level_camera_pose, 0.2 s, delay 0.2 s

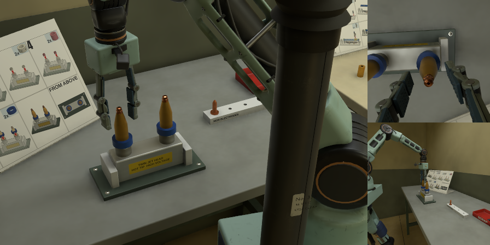R -156 596 932, 0 100 -1, -80 -1 -60, 56. Base. Camera 775, -1 55 83, 100 2 0
R461649483500600499420499440056 B500500500

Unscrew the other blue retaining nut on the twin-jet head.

R468634486500600499416500446060
